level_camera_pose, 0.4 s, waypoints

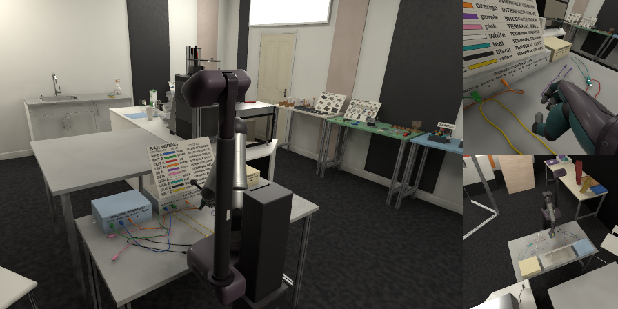R -118 804 1369, -39 89 24, 44 -5 89, 11, tips 17 29 107, 17 66 108, 6 44 74, -10 40 66, -21 39 60. Base. Camera 901, 1 34 94, 100 -4 0
R470701592461589524544495589011t500500500i500500500m500500500r500500500l500500500 B500500500

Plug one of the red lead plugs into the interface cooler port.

R498706591453588501497497600010m500500499
